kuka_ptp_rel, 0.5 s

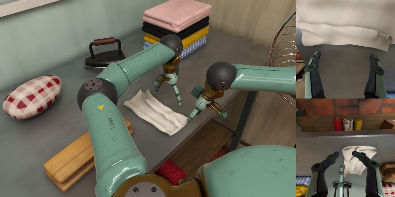R joints 103 25 -87 111 81 -80 -49, 411 26 44, 22 21 -95, -72 69 -2, 22, tips 0 -17 96, 0 16 97. L joints 103 27 -86 78 90 -95 -88, 504 94 41, 0 0 -100, 75 67 0, 83, tips 0 50 97, 0 -49 97. Torso joints 199. Camera -78 164 531, 76 -1 -65, -2 -100 -1

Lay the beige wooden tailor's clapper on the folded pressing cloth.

R: PTP_REL {A1 -2.23, A2 -4.94, A3 -1.60, A4 -6.80, A5 -2.90, A6 2.16, A7 -1.55}
R: GRIP(4.7)
R: SET_thumb({thumb_x 0.0, thumb_y 10.5, thumb_z 0.0})
R: SET_index({index_x 0.0, index_y -8.6, index_z -0.2})
L: PTP_REL {A1 0.57, A2 -5.50, A3 -3.47, A4 -9.79, A5 -1.50, A6 -5.51, A7 -8.39}
